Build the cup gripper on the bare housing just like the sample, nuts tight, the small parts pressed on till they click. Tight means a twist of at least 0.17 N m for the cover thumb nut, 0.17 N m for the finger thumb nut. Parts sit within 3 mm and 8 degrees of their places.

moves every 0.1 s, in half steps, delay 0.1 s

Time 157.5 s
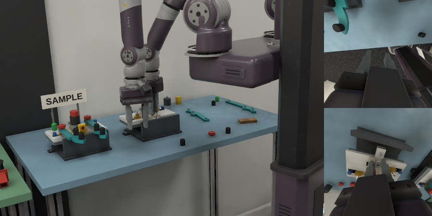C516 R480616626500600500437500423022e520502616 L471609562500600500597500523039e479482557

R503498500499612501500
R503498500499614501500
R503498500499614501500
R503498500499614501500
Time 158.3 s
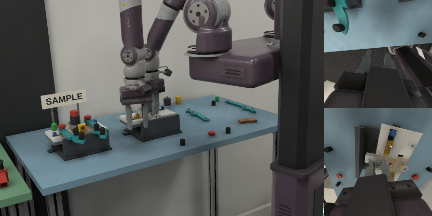C516 R480616626500600500428500570022e520502616 L471609562500600500597500523039e479482557

R503498500499612501500
R503498500499614501500
R503498500499614501500
R503498500499614501500
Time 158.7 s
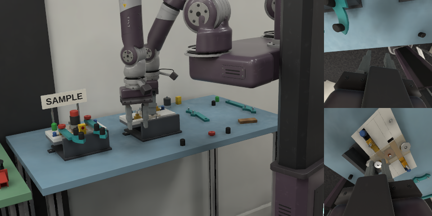C516 R480616626500600500513500599021e520502616 L471609562500600500597500523039e479482557

R503498500499614501500
R503498500497614500500
R503498500497612500500
R503498500499612501500
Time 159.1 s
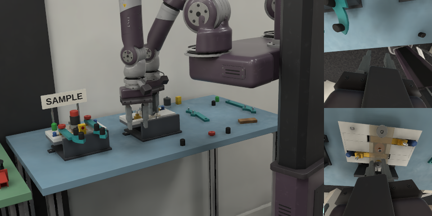C516 R480616626500600500582500557021e520503616 L471609562500600500597500523039e479482557

R503498500500612503500
R503498500499614501500
R503498500499616501500
R503498500499614501500
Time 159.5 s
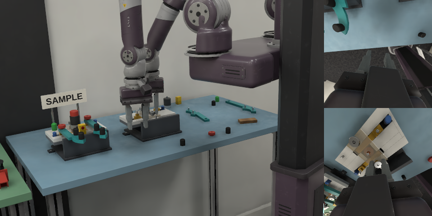C516 R480616626500600500597500477021e520503616 L471609562500600500597500523039e479482557

R503498500499612501500
R503498500499612501500
R503498500499612501500
R503498500500614500500
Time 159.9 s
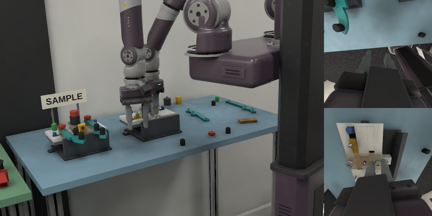C516 R480616626500600499558500418021e520503616 L471609562500600500597500523039e479482557

R503498500500608500500
R503498500500572500500
R503498500500528500500
hold
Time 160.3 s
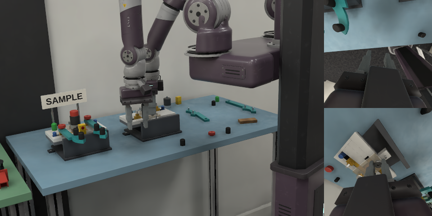C516 R480616626500600500499500400021e520503616 L471609562500600500597500523039e479482557

hold
R503498500500500500514
R503498500500500500509
hold
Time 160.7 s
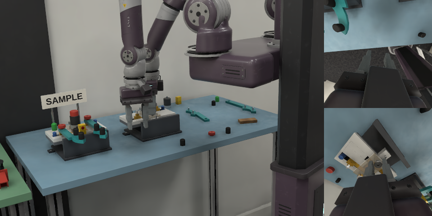C516 R480616626500600500498500400030e520503616 L471609562500600500597500523039e479482557

hold
R503498500500494500500
R503498500501458501500
R503498500501414501500
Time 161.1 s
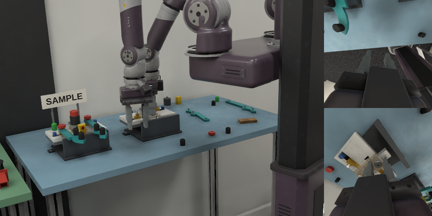C516 R480616626500600500503500400030e520503616 L471609562500600500597500523039e479482557

R503498500500390500500
R504498501500386500500
R504498501500384500500
R503498500501384499500
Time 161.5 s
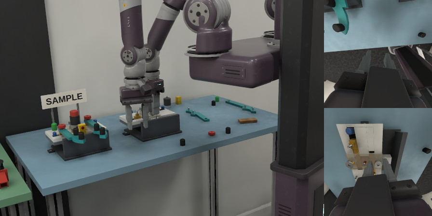C516 R481616626500600500580500440030e521502616 L471609562500600500597500523039e479482557

R501498499503386500500
R503498500501386501500
R503498500500386500500
R503498500501386499500
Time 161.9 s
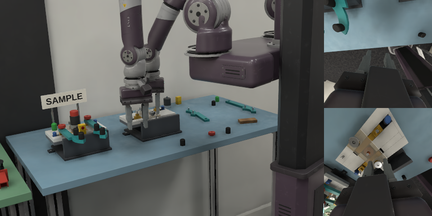C516 R480616626499600500600501508030e521502616 L471609562500600500597500523039e479482557

R503498500501384499500
R503498500501384499500
R503498500500386500500
R503498500500386500500
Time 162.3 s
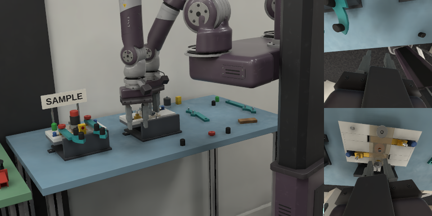C516 R480616626500600500560500580030e520502616 L471609562500600500597500523039e479482557

R503498500501386501500
R503498500503386500500
R504498499503386500500
R503498500501390499500
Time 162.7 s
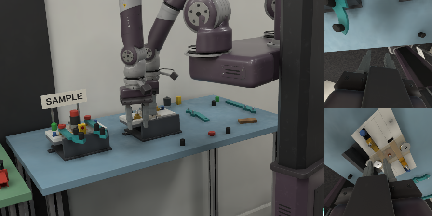C516 R480616626500600500471500596030e521502616 L471609562500600500597500523039e479482557

R503498500500426500500
hold
hold
hold
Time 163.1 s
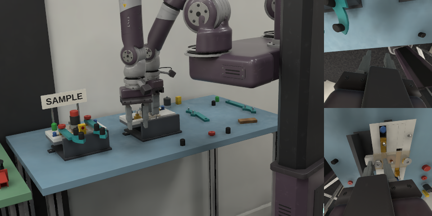C516 R480616626500600500442500581030e521502616 L471609562500600500597500523039e479482557

R503498500500500500470
hold
hold
hold
R503498500500522500500
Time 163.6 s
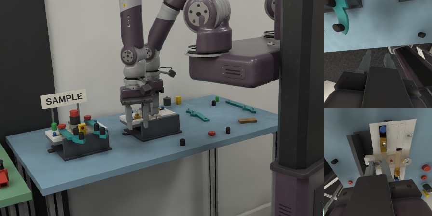C516 R480616626500600500442500581022e521502616 L471609562500600500597500523039e479482557

R503498500500566500500
R503498500500600500500
R503498500499614501500
R503498500499616501500
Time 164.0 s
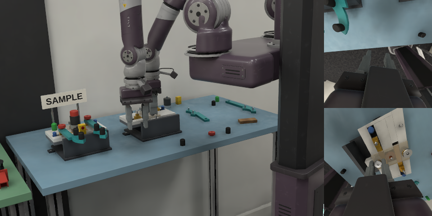C516 R481616626500600500490500599022e521502616 L471609562500600500597500523039e479482557

R501498501499616501500
R501498501499614501500
R501498501499614501500
R501498501499616501500
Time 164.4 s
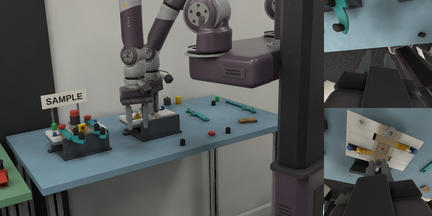C516 R480616626500600501567499574022e520503616 L471609561500600500597500523039e479482557

R503498503499618501500
R503498503499606501500
R503498503500586503500
R503498503500572503500
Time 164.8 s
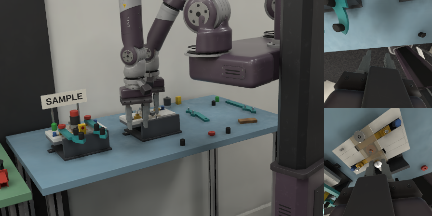C516 R480616626501600500600499504022e520503616 L471609561500600500597500523039e479482557

R504498501499568501500
R503498500500556500500
R503498500500530500500
hold
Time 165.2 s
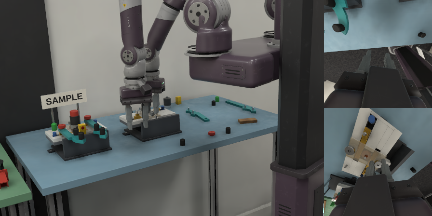C516 R480616626500600500592500461021e520503616 L471609562500600500597500523039e479482557

hold
R503498500501510501500
R503498500501522501500
R503498500499540501500
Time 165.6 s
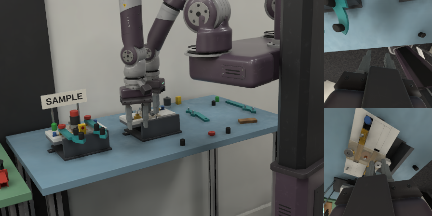C516 R480616626500600500591500458021e520503616 L471609562500600500597500523039e479482557

R503498500499556501500
R503498500500566500500
R503498500500562500500
R503498500500540500500
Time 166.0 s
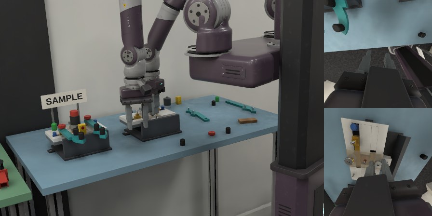C516 R480616626500600500566500425022e520503616 L471609562500600500597500523039e479482557

hold
hold
hold
R503498500500510503500
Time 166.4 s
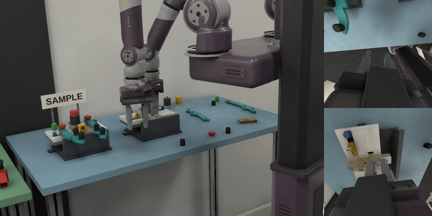C516 R481616626500600500557500418021e520503616 L471609562500600500597500523039e479482557

R503498500500522503500
R503498500500540500500
R501498499500556500500
R501498499499564501500
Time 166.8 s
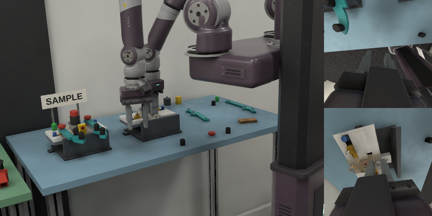C516 R481616626500600500543500410022e521502616 L471609562500600500597500523039e479482557

R503498500499562501500
R503498500500540500500
hold
hold
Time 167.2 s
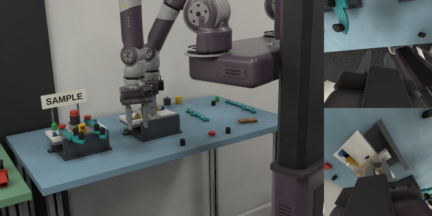C516 R480616626500600500504500400022e521503616 L471609562500600500597500523039e479482557

hold
R503498500499500501514
R503498500499500501509
R503498500500500500500
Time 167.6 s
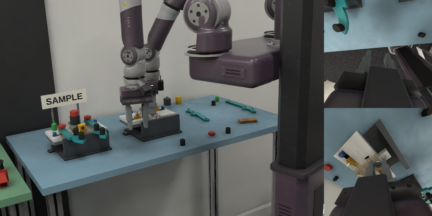C516 R480616626500600500504500400035e521502616 L471609562500600500597500523039e479482557

hold
R503498500500478500500
R503498500500440500500
R503498500501410501500
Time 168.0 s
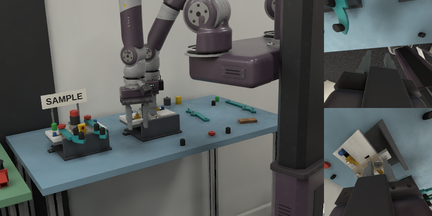C516 R480616626500600500523500403030e521502616 L471609562500600500597500523039e479482557

R503498500501400501500
R503498500501402499500
R503496500501402499500
R503498500500402500500
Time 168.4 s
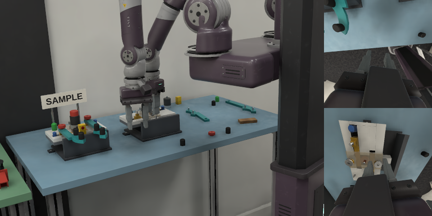C516 R480616626500600500582500443030e521502616 L471609562500600500597500523039e479482557

R503498500500400500500
R503498500500400500500
R503498500501402501500
R503498500501422501500
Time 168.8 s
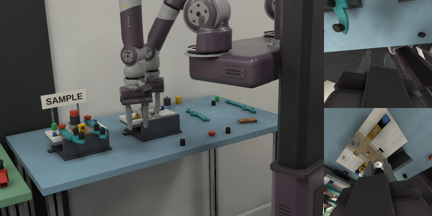C516 R480616626500600500600500503030e521502616 L471609562500600500597500523039e479482557

R503498500501460499500
hold
R503498500500500500500
hold
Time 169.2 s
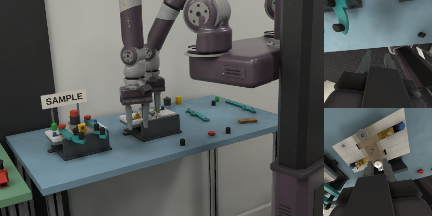C516 R480616626500600500596500529030e521502616 L471609562500600500597500523039e479482557

R503498500
R503498500500500500469
hold
hold
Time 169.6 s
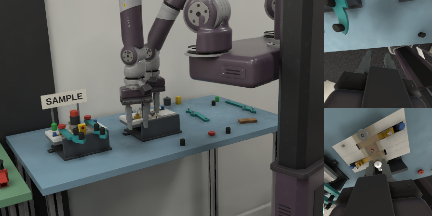C516 R480616626500600500596500529022e521502616 L471609562500600500597500523039e479482557

hold
R503498500500514500500
R503498500500536500500
R503498500499554501500
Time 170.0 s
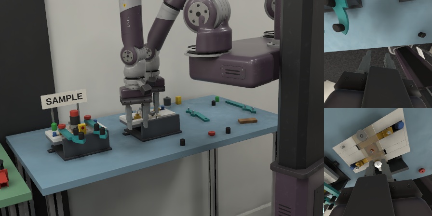C516 R480616626500600500597500523022e521502616 L471609562500600500597500523039e479482557

R503498500499564501500
R503498500500566500500
R503498500500566500500
R503498500499552501500
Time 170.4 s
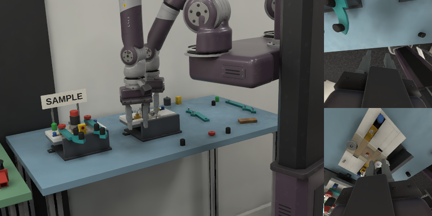C516 R480616626500600500598500478022e521502616 L471609562500600500597500523039e479482557

R503498500499528501500
hold
hold
R503498500500510500500
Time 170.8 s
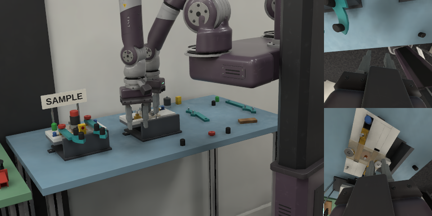C516 R480616626500600500592500461022e521502616 L471609562500600500597500523039e479482557

R503498500500520500500
R503498500500524500500
R503498500500524500500
R503498500500524500500
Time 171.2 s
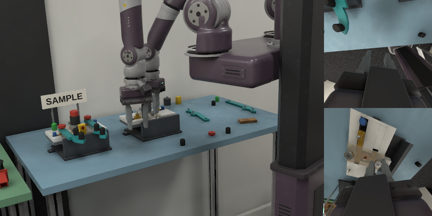C516 R480616626500600500586500449022e521502616 L471609562500600500597500523039e479482557

R503498500500522500500
R503498500500500500500
hold
hold
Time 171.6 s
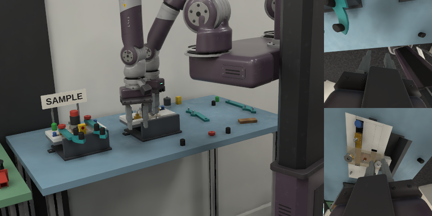C516 R480616626500600500582500443022e521502616 L471609562500600500597500523039e479482557

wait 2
R503498500500498500515
R503494500501498501509
R508478503
R517464511500496500504
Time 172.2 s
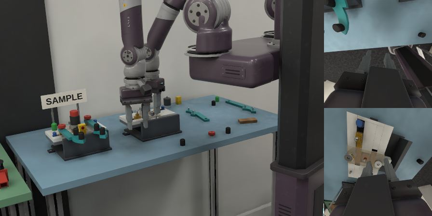C516 R480615626500600500583500444032e521502616 L471609562500600500597500523039e479482557

R547466535500484500500
R578480558500474500500
R599492573500470500500
R603502578500468500500
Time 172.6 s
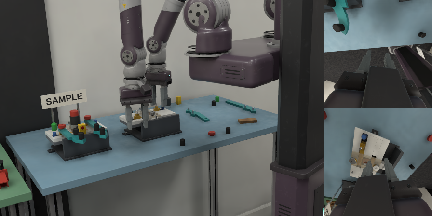C516 R491609635499600500589501455036e528492624 L471609562500600500597500523039e479482557

R606508578501466499500
R606510578501466496500
R606512578501466496500
R606514578501466499500
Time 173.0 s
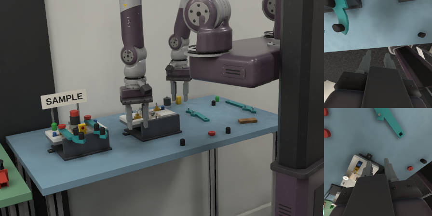C516 R513611651499600500598500478036e539490637 L471609562500600500597500523039e479482557

R606516578501466499500
R608518579501466499500
R608520579501466499500
R606522578503466497500
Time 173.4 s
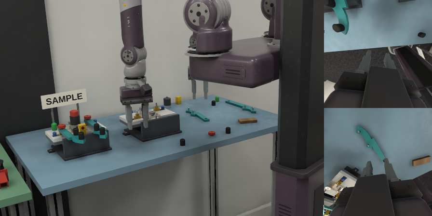C516 R534615667499600499600501503036e552493651 L471609562500600500597500523039e479482557

R606522578503468497500
R605524576503468497500
R605526576501468499500
R602528576501468499500
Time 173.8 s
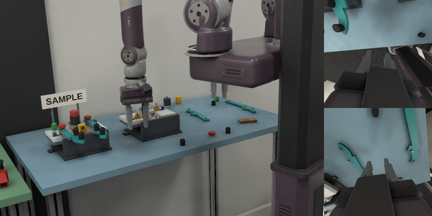C516 R553619682499600499597501524036e564497660 L471608562500600500597500523039e479482557

R598532572503468497500
R588536562503472497500
R565534545503480497500
R540528528501488499500
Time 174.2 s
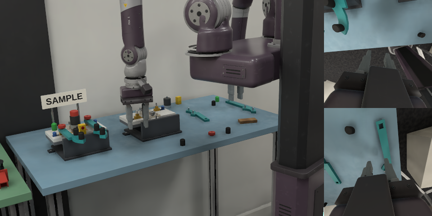C516 R572626697499600499589501545036e579506668 L471608562500600500597500523039e479482557

R518516513501494499500
hold
R501500499
hold
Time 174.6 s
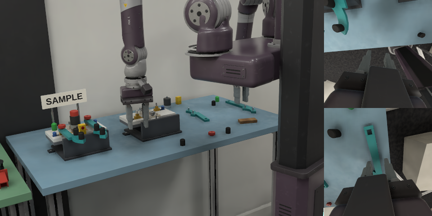C516 R578630701500600499587501550036e582510670 L471608562500600500597500523039e479482557

hold
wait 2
R500498497
R499498496
hold
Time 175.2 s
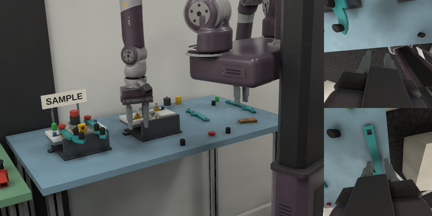C516 R578630701500600500587500550036e582511670 L471609562500600500597500523039e479482557

R499496496
hold
R500498497
hold
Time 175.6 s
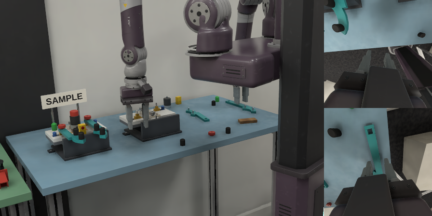C516 R577630700500600500587500550036e582510670 L471609562500600500597500523039e479482557

R499502496
R494508494
R494512494503498500500
R499512496
R500510497500500500500
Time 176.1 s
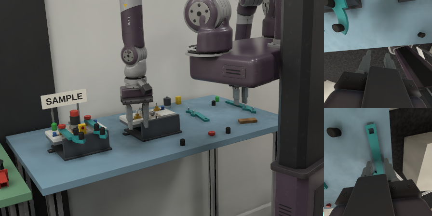C516 R576632700500600501586500550036e581512670 L471609562500600500597500523039e479482557

R501506499
R501504499
R501500499500500500464
hold
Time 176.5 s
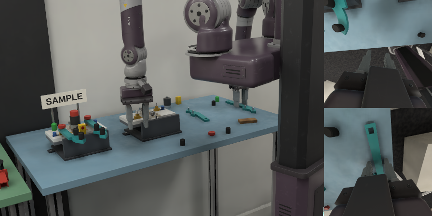C516 R577634700500600500587500550036e581514670 L471608562500600500597500523039e479482557

hold
hold
R499496496
R493482493
R484464484
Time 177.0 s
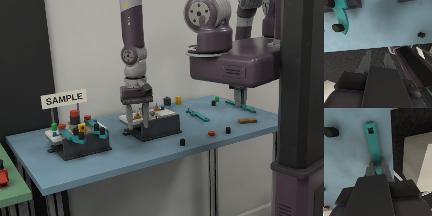C516 R577634699500600500587500550021e581514670 L471609562500600500597500523039e479482557

R460454463
R436452442
R418454427
R409456418
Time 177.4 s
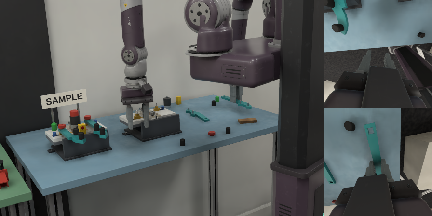C516 R567625691500600501587499550021e572501664 L471609562500600500597500523039e478482557

R404460413
R402464414
R402468414
R402468411
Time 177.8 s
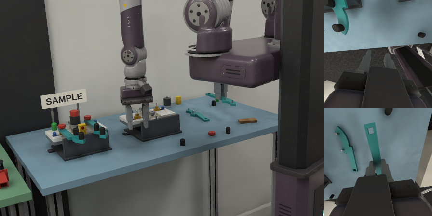C516 R549618676501600501587499550021e560494656 L471609562500600500597500523039e478482557

R402470411
R402472411499498504500
R402474411
R402476411
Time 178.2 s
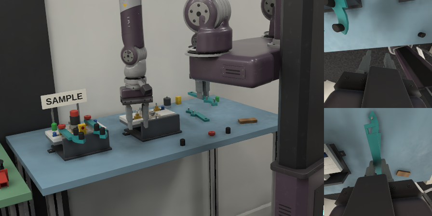C516 R529611658501600501586499550021e545488642 L471609562500600500597500523039e478482557

R401480413
R401484413
R409490418
R421496429
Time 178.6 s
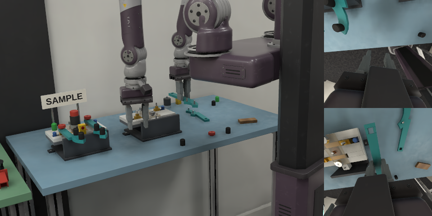C516 R509608640500600501586499550021e534487626 L471609562500600500597500523039e479482557

R443506449
R466514469
R486512486
R496502496499500501500
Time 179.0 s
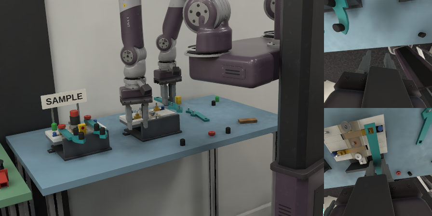C516 R496609628500600501586499551021e528490618 L471609561500600500597500523039e479482557

R501498499
hold
hold
hold
hold
